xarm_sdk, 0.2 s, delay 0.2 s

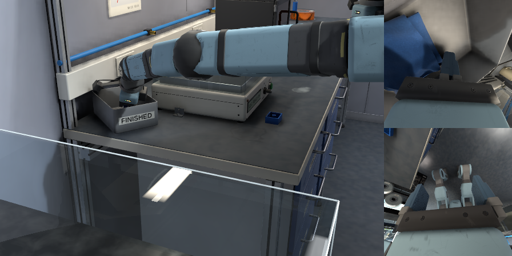R 510 -19 249, 0 0 -100, 0 -100 0, 94. L 851 577 27, 50 -3 -86, 78 -41 47, 0. Camera -410 851 499, 86 -33 -39, -36 -93 0
right.set_servo_cartesian([510.3, -19.2, 249.5, 180.0, 0.0, 0.0])
right.set_gripper_position(850)
left.set_servo_cartesian([850.7, 577.4, 27.1, 151.4, -10.6, 68.2])
left.set_gripper_position(0)

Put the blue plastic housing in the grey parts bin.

right.set_servo_cartesian([510.2, -19.4, 249.6, 180.0, 0.0, 0.0])
left.set_servo_cartesian([851.5, 578.6, 63.1, 153.0, -10.4, 67.1])
